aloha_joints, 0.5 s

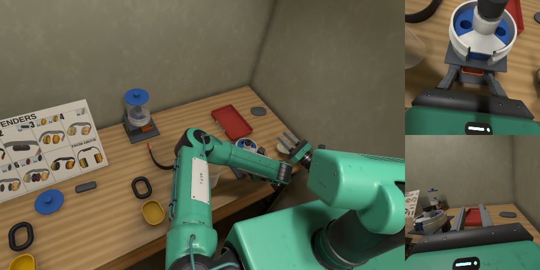R joints -10 19 13 109 -68 32 -86, 570 -334 142, 88 45 18, 45 -89 0, 33. L joints 81 -14 -116 88 -134 88 -54, 505 -168 43, 63 13 -76, 19 -98 -1, 73. Torso joints 668. Base. Camera 10 311 995, 58 -26 -77, -29 -95 10
[1.407, -0.244, -2.030, 1.544, -2.344, 1.537, -0.950, 0.66, -0.183, 0.325, 0.222, 1.895, -1.179, 0.558, -1.496, 0.30, 0.668, 0.000, 0.000, 0.000]

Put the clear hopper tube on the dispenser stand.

[1.483, -0.151, -1.883, 1.738, -2.186, 1.609, -0.965, 0.82, -0.182, 0.325, 0.221, 1.895, -1.180, 0.557, -1.497, 0.30, 0.668, 0.000, 0.000, 0.000]
